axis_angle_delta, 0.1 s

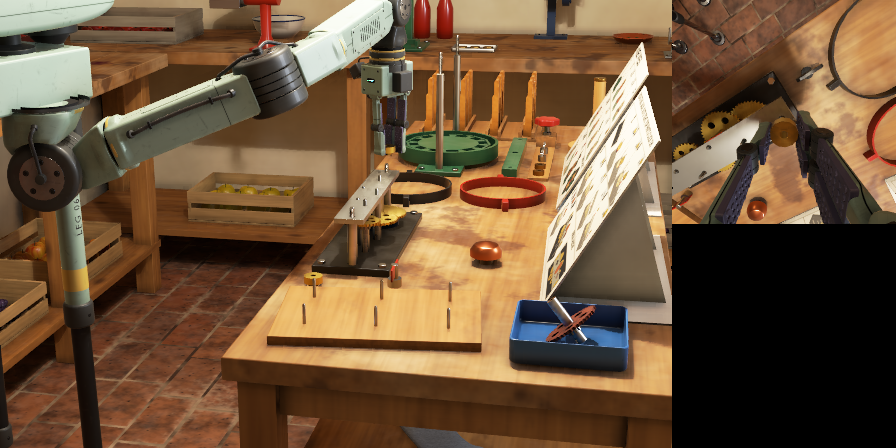R 492 559 146, 0 0 -100, 21 98 0, 27. Base. Camera 1512 -1152 603, -53 80 -29, 84 55 -1

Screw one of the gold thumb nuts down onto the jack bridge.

position: -0.1 -0.4 -0.4; rotation: -0.05 0.10 0.99 4.3; gripper: 0.1
base: 0.0 0.0 0.0
